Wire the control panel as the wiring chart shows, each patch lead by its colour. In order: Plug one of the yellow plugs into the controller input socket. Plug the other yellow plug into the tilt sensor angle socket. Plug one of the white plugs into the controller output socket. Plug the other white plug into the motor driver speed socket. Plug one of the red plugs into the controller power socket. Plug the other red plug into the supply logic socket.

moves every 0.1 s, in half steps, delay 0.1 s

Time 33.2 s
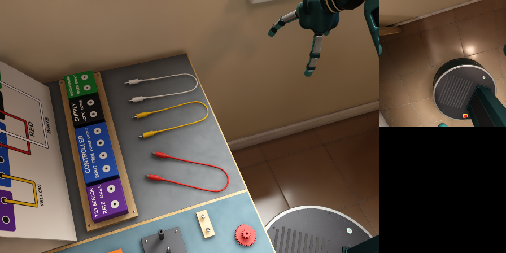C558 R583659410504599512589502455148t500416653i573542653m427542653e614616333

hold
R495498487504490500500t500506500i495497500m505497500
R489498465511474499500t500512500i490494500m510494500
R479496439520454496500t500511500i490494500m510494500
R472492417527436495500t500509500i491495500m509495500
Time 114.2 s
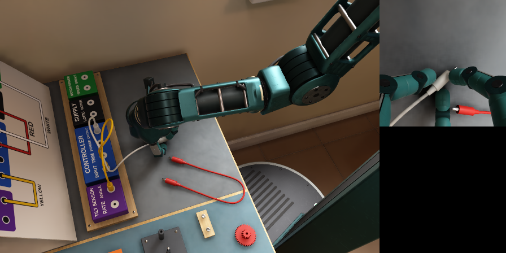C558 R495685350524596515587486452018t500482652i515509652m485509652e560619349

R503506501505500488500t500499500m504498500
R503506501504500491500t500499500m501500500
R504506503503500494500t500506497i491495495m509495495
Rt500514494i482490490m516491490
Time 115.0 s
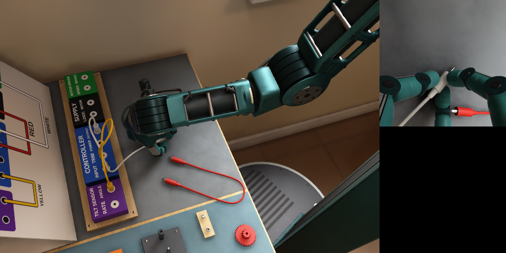C558 R495685351531593519585482451010t500486651i512507651m490506651e555617348

R500478500
R500474500t500511495i487492492m514492491
R502474499i487492492
Ri487492492m513492492
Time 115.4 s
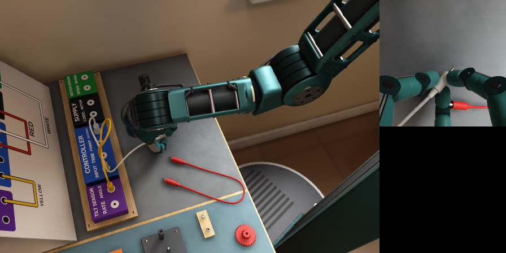C558 R495680351531593519585482451010t500486651i512507651m490506651e556617348

R500494500i487492492m513492492
hold
hold
R497488504500508513500
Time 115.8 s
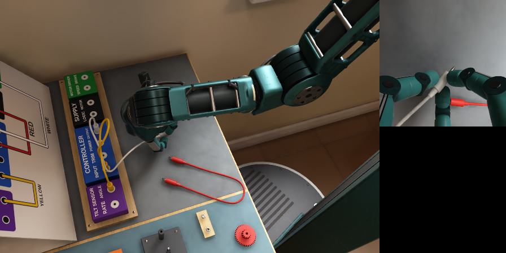C558 R495679351531593519585482451011t500486651i512507651m490506651e556617348

R493474508497520529500
R489456513493532547500
R480444522491540559500i487491492m513491492
R468442530489544565500t500514493i485490490m515490490
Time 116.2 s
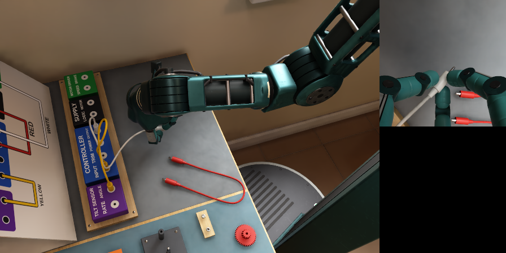C558 R492672352509599512578501438011t500486651i512507651m490506651e563620350

R457448539487546566500t500515492i483488488m517489488
R442462549487544566500t500517490i481487486m519487486
R430476555490540562500i481487486m519487486
R419490561493534556500t500517491i481487487m519487487
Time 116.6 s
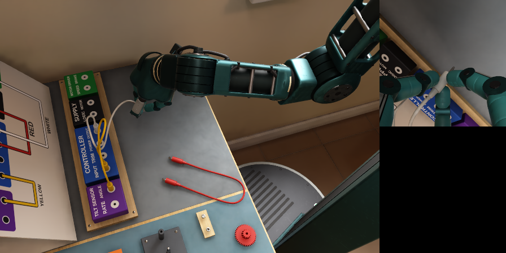C558 R481662361465593507548524415010t500486651i512507651m490506651e573622353

R414498564497528549500i481487486m519487486
R410502565500522543500i481487486m519487486
R410508565503516535500i481487486m519487487
R415520558504508525500i481487486m519487487
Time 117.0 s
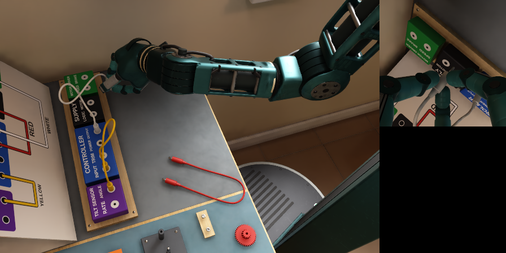C558 R461661374438577513521533408010t500486651i512507651m490506651e569621354

R428530547503502519500i481487486m519487487
R451536528i481487486m518487487
R473536514499498503500i481487486m518487487
R491524505i481487486m518487487
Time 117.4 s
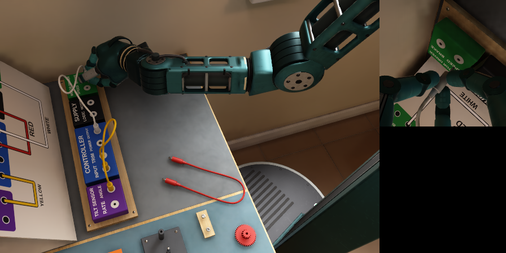C558 R448667383430570515515536408010t500486651i512507651m490506651e556618356

R498510501t500514493i484488489m515489490
Rt500511495i488490492m512491493
Ri488490491m511490492
R500500500499500498500i488490491m512490492
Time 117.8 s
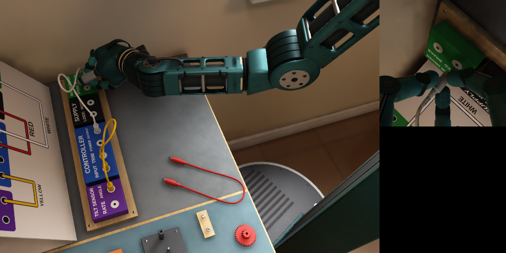C558 R447669383430570515516536408010t500486651i512507651m490506651e554617356

R496504500497500495500t500512494i488490491m512490492
R493506499495502491500i488490491m512490492
Ri488490491m511490492
Ri488490491m511490492
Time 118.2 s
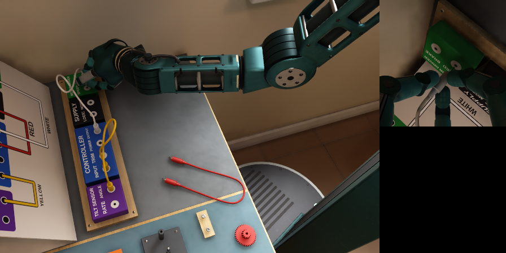C558 R446670383433573514517533407010t500486651i512507651m490506651e552616357

R500500500i488489491m511490492
Ri488489492m511490493
Ri488489492m511490493
Ri488489492m511490493
R497500499i488489491m511489492
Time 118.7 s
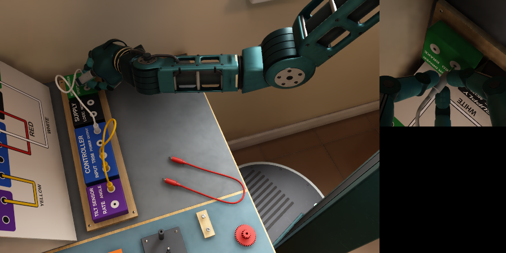C558 R446670383433573514517533407010t500486651i512507651m489506651e552616357

Ri488489491m511489492
Ri489489491m511489492
Ri489489492m511489493
Ri489489492m511489493
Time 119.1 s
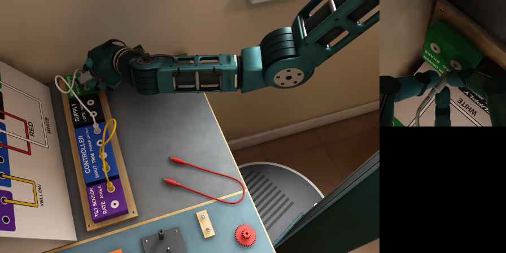C558 R446670383433573514517533407010t500486651i512507651m489506651e551616357

Ri489489492m511489493
R503502501497502504500i489489492m511489493
R503504501497504508500i489489491m511489492
R503504501i489489491m511489492
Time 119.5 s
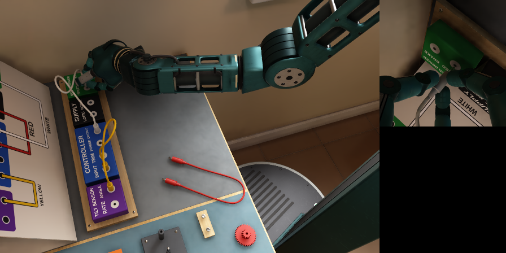C558 R446671383432572514515532407010t500486651i512507651m489506651e552616357

R502504499499502503500i489489491m511489492
R500506500i489489492m510489493
R500508500i489489492m510489493
R500508500i489489492m510489493
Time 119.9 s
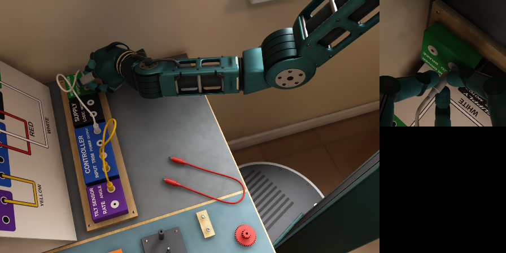C558 R446672383430570514513532406010t500486651i512507651m489506651e552616356

R500508500i489489492m510489493
Rt500513493i488488491m511488492
Rt500515492i486487489m514487490
Rt500517491i483485487m516486488
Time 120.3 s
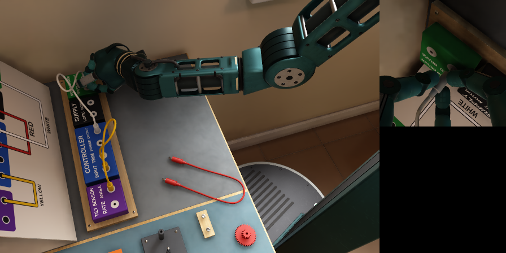C558 R446672383430570514513532406010t500486651i512507651m489506651e551616356

Rt500517490i482485486m517485487
R500504500498500496500t500514492i485486489m514487490
R498502501496500484500t500511495i490489493m509490494
R496500502493500470500t500508496i494492495m505492496
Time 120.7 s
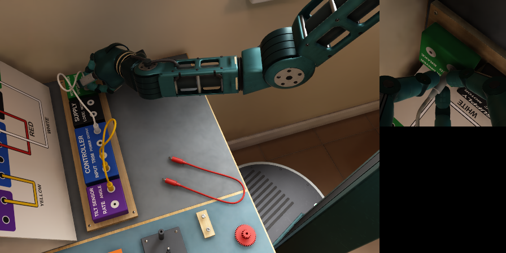C558 R446672383432572514514531406010t500487651i512507651m490506651e551616356

R495500503493500461500t500505498i498494497m502495498
R495498503491500457500t500502499i500497499m500497499
R496496500489500458500t500501500m503498499
R496496500491498462500m503498499
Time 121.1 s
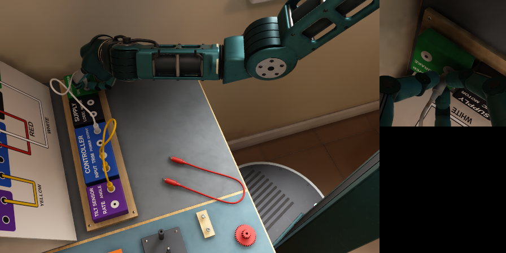C558 R446672383454588509521521404010t500486651i511506650m488507651e542611358

R496498502495498478500i501500500
R499500503498500492500
R503500501
hold
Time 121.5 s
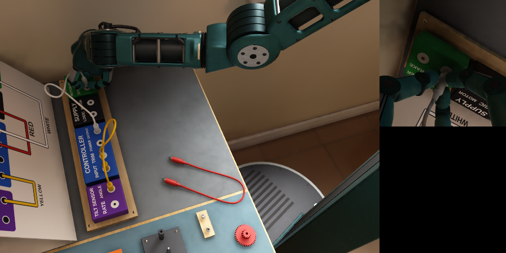C558 R446672383467594506524515404011t500486652i511507650m489507652e534606359

hold
hold
R498500501500500496500t500504498i496498499m506496497
R496500502498500492500t500508496i492495496m511494494
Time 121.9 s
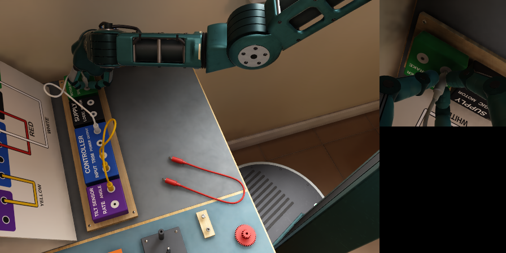C558 R446672383467594506524515404011t500486652i511507650m489507652e534606359

R496502502499500494500t500509496i491495495m512493493
R498504501t500510495i491495494m513492492
R500508500499500498500t500512494i489493493m516491490
R500514500t500514493i486492491m518489488
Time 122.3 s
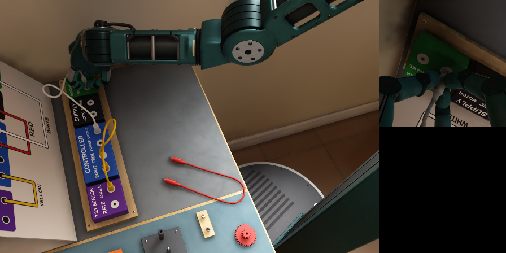C558 R446673383470595506525513404007t500487651i509505649m490506651e531604359

R500518500t500516491i484491489m521488485
R500522500t500518490i482489487m523487483
R500522500t500520488i479488485m525485481
R500526500
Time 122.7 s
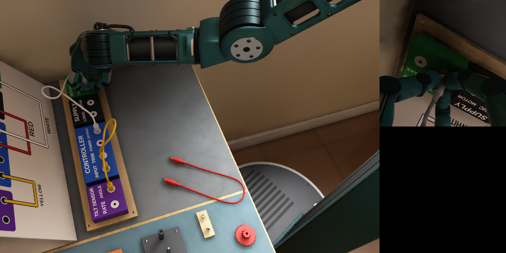C558 R446674383470595505525513404006t500487651i508505648m490506650e530602359

hold
R498520501
R498516501
hold
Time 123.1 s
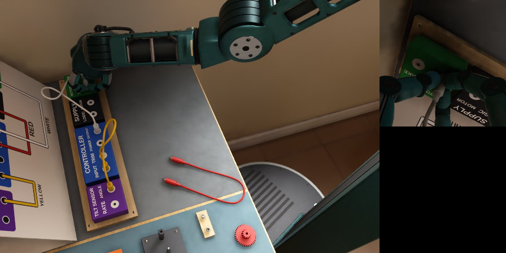C558 R446675383470595506525513404006t500488650i508505648m490506650e529602359

Rt500517491i482490488m523487484
R498510501t500512494i488493493m517490490
R500504500t500509496i492495496m513493493
R500500500t500507497i495497498m510495495
R502498499t500505498i497498499m507496496
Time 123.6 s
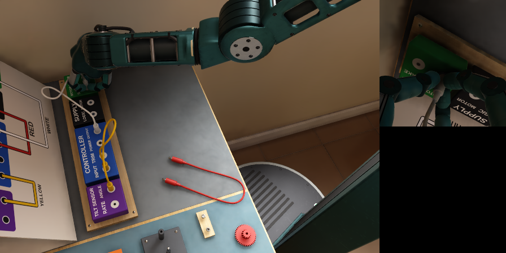C558 R446675383471595505525513404006t500487651i508505649m490506651e530602359

R502498499t500504498i498499499m506497497
Rt500503499i501500500m504498498
Rt500502500i502501501m503498499
hold
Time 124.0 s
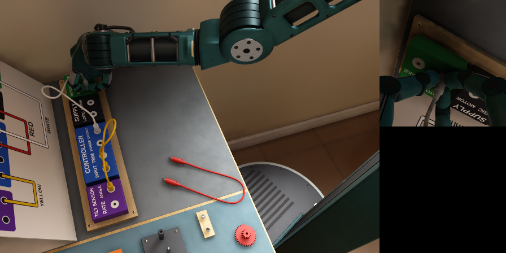C558 R446675383471596505525513404009t500486652i510506650m489506652e530603359

Rt500502499m503498499
R500502500t500500499i502501501m501500499
Rt500497500i505503502m497502500
Rt500495501i506504502m494503501
R500498500t500495501i506503502m494504501
R503496501i507504502m495503501
R506494499m496502500
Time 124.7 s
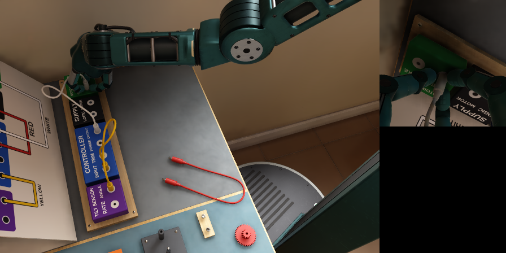C558 R446675383471595505525513404019t500481653i514508651m484509652e530603359

R516486496i505503501
R526476493501500502500i504502501m498501500
R541466492502500508500i500500501
R549460490504500516500i498499500m501500500
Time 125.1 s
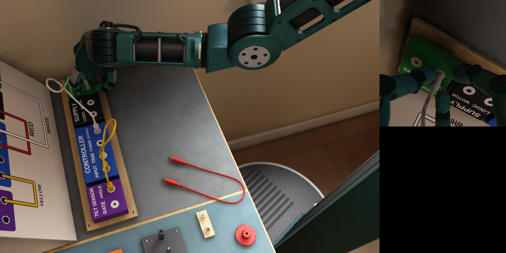C558 R449672382470595505525513404027t500480653i520511653m481511652e536607358

R549464490505500518500
R538474491505500518500m502499500
R520488496502500512500
hold
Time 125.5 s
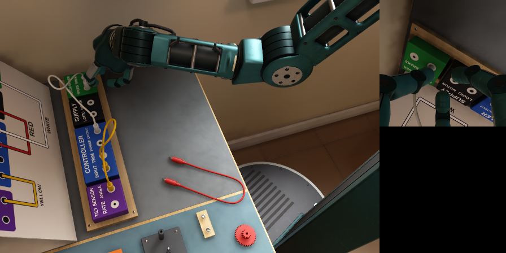C558 R458664381459591508523519404025t500480653i518510653m482511652e552616357

R498500501
hold
hold
R508498489486514507500t500501500i499499500
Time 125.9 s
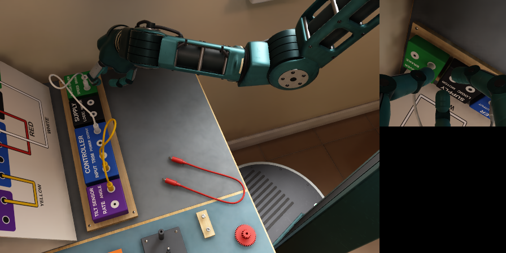C558 R459664380457590508522519404024t500480653i518510653m483510653e554617357

R518498479470530516500t500505498i494497497m505497498
R528496467455546522500t500502500i498499500m502499500
R535494459445558524500
R538492453439566525500i501501501
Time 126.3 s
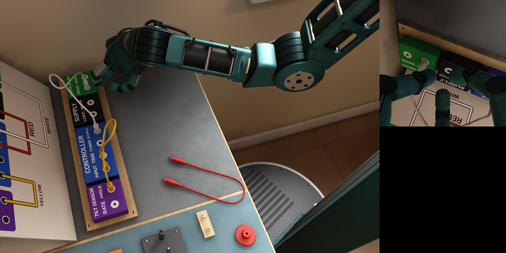C558 R462663376449586500502501400018t500483652i515508652m485509652e558618356

R539492450437568522500
R540492447439568517500
R541494445439568512500
R542496442439570509500
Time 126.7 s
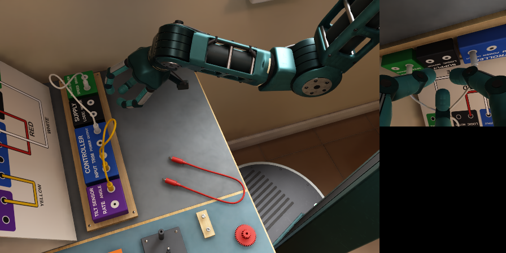C558 R470661366434575493459456420020t500482653i516509653m484509652e566621355

R543498441439570505500
R546502437442570501500
R547504435442570497500
R544508434444570493500
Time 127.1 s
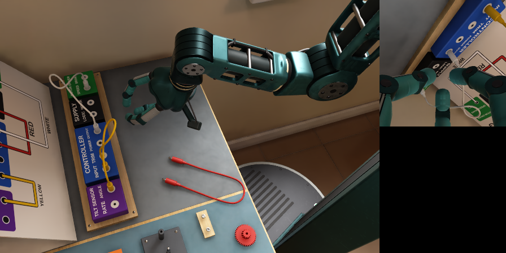C558 R479660353428570499433430475020t500482653i516509653m484509652e573622355

R542512435447572490500
R542514435450574486500
R542516437449576481500
R539518441451576476500
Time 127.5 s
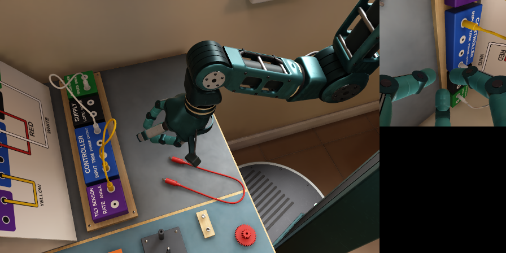C558 R489663340435576509432438539020t500482653i516509653m484509652e578623354

R536518445456576471500
R533518447459574470500
R529516453463570468500
R525512462472556472500
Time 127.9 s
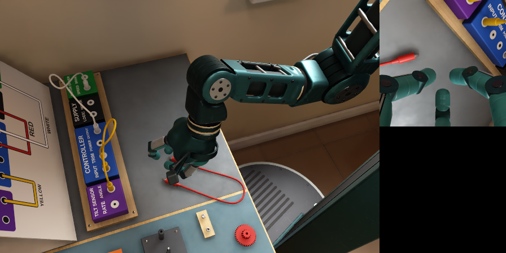C558 R498667329458590513459469586020t500482653i516509653m484509652e577623353

R519508472480540479500
R510504485487522489500
hold
hold
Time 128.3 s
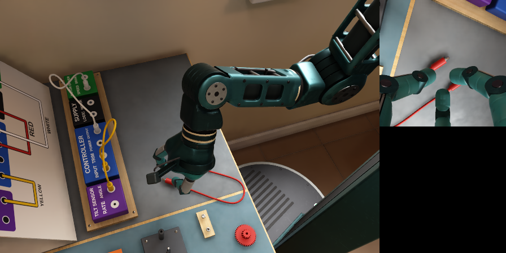C558 R503669322477597509485488598020t500482653i516509653m484509652e576622353

hold
hold
R499510503
R500522504
